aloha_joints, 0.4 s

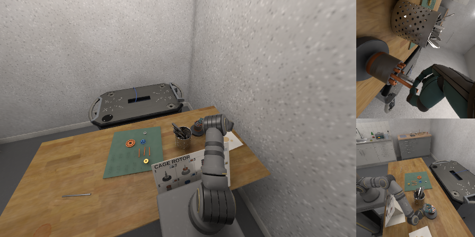R joints 22 65 -29 80 -68 -80 -27, 585 -243 156, 89 -16 -43, 19 98 2, 0, tips 16 31 91, 16 46 92, 6 38 52. Torso joints 592. Base. Camera 17 134 817, 67 -21 -71, -30 -95 0
[0.387, 1.138, -0.515, 1.397, -1.181, -1.392, -0.476, 0.00, 0.016, 0.031, 0.091, 0.016, 0.046, 0.092, 0.006, 0.038, 0.052, 0.592, 0.000, 0.000, 0.000]

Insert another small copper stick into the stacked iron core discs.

[0.390, 1.145, -0.510, 1.400, -1.172, -1.395, -0.495, 0.00, 0.016, 0.036, 0.088, 0.017, 0.042, 0.089, 0.006, 0.038, 0.052, 0.592, 0.000, 0.000, 0.000]
